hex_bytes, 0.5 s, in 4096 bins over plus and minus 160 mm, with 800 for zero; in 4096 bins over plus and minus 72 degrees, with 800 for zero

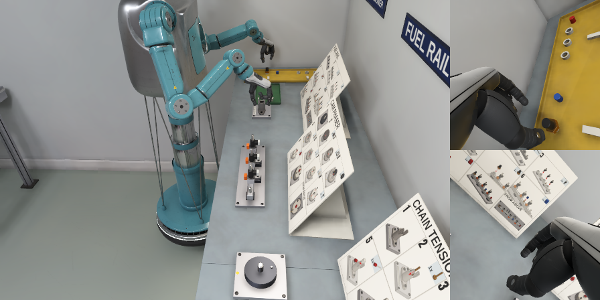R 112 681 1270, 0 100 0, 99 0 -11, 22, tips 15 21 124, 15 73 125, 6 43 74. L 200 748 1913, 0 100 0, -77 0 -64, 29, tips 15 -17 124, 16 -77 125, 7 -44 74. Base. Camera 1704, -3 58 81, 100 6 0

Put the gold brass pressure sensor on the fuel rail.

800800800800800800C608008008008008008008008008008037FAA47800800800CF78027C180180183A800800800800800800800
